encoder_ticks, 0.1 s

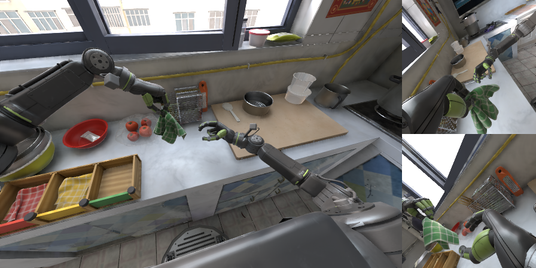R joints 11 45 -26 100 139 -28 -8, 479 -133 164, 0 100 -3, 100 0 7, 42, tips 15 18 124, 24 75 125, 7 75 125, -10 40 66, -21 39 59. L joints 90 28 -77 78 113 -69 -24, 514 18 278, -15 -12 -98, -25 96 -8, 0, tips 23 -48 121, 17 -60 126, 6 -45 120, -10 -43 56, -22 -42 51. Torso joints 412. Base. Head -15 48. Camera 99 -21 599, 64 -17 -74, -26 -97 0
2176,2565,1750,3181,3630,1729,1957,42,15,18,124,24,75,125,7,75,125,-10,40,66,-21,39,59,3073,2367,1174,2938,3337,1263,1770,0,23,-48,121,17,-60,126,6,-45,120,-10,-43,56,-22,-42,51,412,0,0,2048,1877,2594

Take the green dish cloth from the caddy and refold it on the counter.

2172,2565,1751,3186,3629,1738,1957,42,15,18,124,24,75,125,7,75,125,-10,40,66,-21,39,59,3073,2367,1174,2938,3337,1263,1769,0,20,-71,108,20,-37,117,5,-40,117,-11,-43,56,-21,-41,52,412,0,0,2048,1876,2593
